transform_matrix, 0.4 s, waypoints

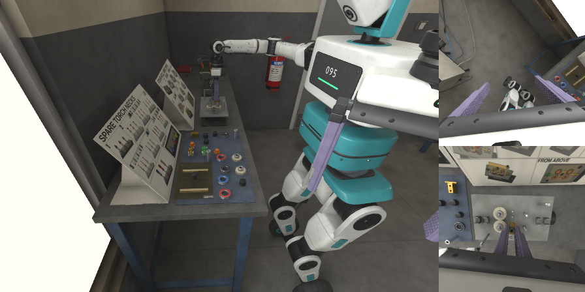R 409 -513 116, 0 -1 -100, -20 -98 1, 15. L 306 378 323, 0 0 -100, 76 -65 0, 128. Base. Camera 532 523 542, -11 -80 -59, -99 13 1
right matrix: 0.980 -0.199 -0.001 0.409 -0.199 -0.980 -0.007 -0.513 0.000 0.007 -1.000 0.116; gripper: 0.015
left matrix: 0.652 0.758 0.001 0.306 0.758 -0.652 0.002 0.378 0.002 0.000 -1.000 0.323; gripper: 0.128
base: 0.000 0.000 0.000

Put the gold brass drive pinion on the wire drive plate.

right matrix: 0.982 -0.188 -0.002 0.408 -0.188 -0.982 0.002 -0.514 -0.002 -0.002 -1.000 0.112; gripper: 0.010
left matrix: 0.658 0.753 0.000 0.306 0.753 -0.658 0.000 0.378 0.000 -0.001 -1.000 0.323
